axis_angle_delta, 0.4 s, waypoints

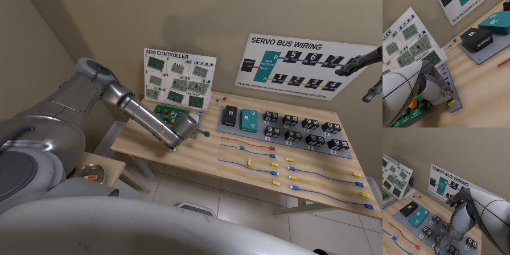R 584 -367 389, -5 29 -95, 99 17 0, 104, tips 9 -10 133, 25 112 135, 6 113 135, -11 113 131. L 545 104 29, 7 0 -100, -100 -4 -7, 0, tips 17 -41 135, 18 -59 137, 7 -47 80, -11 -44 71. Base. Head 14 54. Camera 126 16 652, 56 15 -82, 25 -97 0

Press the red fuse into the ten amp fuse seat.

right position: 0.0 0.0 0.0; middle: 0.0 0.0 0.0
left position: 0.0 0.0 0.2; thumb: 0.1 -1.2 -0.4; index: 0.2 1.3 -0.5; middle: 0.0 0.0 -0.6; ring: 0.0 0.0 -0.5
base: 0.0 0.0 0.0
head: 0.1 -0.1
